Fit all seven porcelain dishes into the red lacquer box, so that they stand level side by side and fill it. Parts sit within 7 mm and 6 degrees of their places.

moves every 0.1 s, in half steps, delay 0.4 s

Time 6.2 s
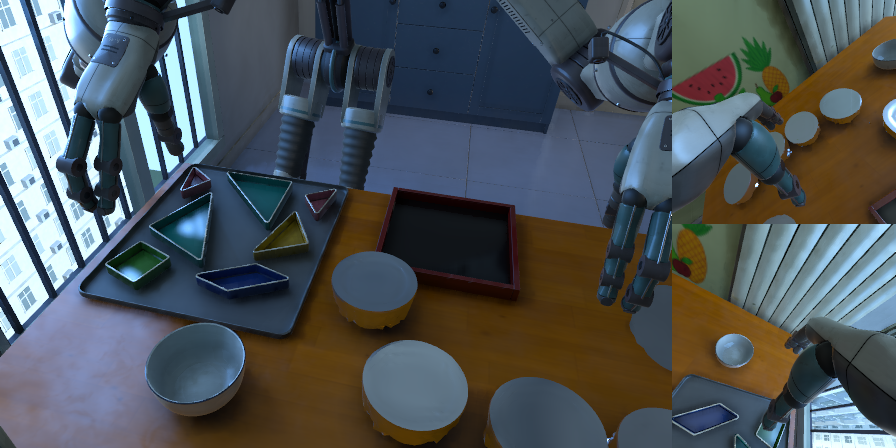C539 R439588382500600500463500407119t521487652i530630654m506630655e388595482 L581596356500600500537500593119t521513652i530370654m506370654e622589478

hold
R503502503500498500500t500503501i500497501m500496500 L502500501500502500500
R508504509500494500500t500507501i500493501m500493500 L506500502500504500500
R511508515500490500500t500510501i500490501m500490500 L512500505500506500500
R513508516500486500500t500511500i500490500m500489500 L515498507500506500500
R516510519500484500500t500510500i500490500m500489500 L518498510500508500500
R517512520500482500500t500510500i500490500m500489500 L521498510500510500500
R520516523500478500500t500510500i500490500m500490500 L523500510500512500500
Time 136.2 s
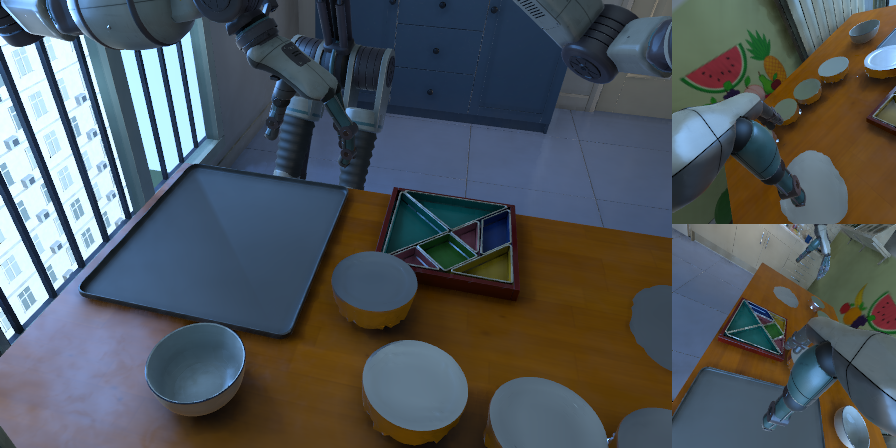C539 R490604431500600500589500455119t521486652i530628654m506630654e359564478 L630595375500600500553500585119t521513652i530370654m506370654e632583497

hold
hold
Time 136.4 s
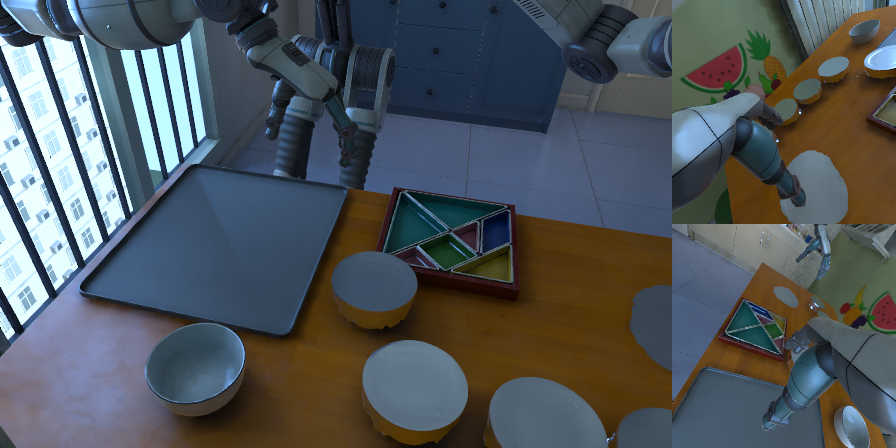C539 R490604431500600500589500455119t521486652i530628654m506630654e359564478 L630595375500600500553500585119t521513652i530370654m506370654e632583497

hold
hold
hold
hold
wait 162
done
